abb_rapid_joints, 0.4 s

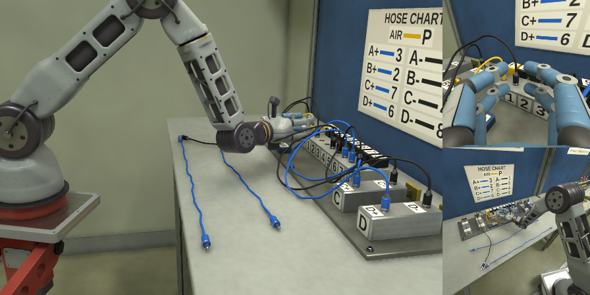R joints 73 42 114 144 70 -79, 642 -641 113, 76 -65 -2, -64 -76 4, 20, tips 18 -18 147, 18 18 147, -18 19 146, -18 -18 146. Torso joints 330. Base. Camera -469 -620 402, 93 18 -32, 19 -98 0
MoveAbsJ [73.3,42.2,114.4,144.4,69.6,-79.2], vmax, fine, tool0;
g_MoveTo 20.2;
Set_thumb [18.4,-17.9,146.5];
Set_index [18.4,18.3,146.5];
Set_middle [-18.4,19.1,146.3];
Set_ring [-18.4,-17.9,146.5];
Set_torso [329.9];
Set_base [0.0,0.0,0.0];

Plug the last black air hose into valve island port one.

MoveAbsJ [77.0,31.3,123.4,127.6,69.0,-88.0], vmax, fine, tool0;
g_MoveTo 19.9;
Set_thumb [18.5,-18.1,146.6];
Set_index [18.4,18.7,146.7];
Set_middle [-18.4,18.6,146.4];
Set_ring [-18.4,-18.4,146.7];
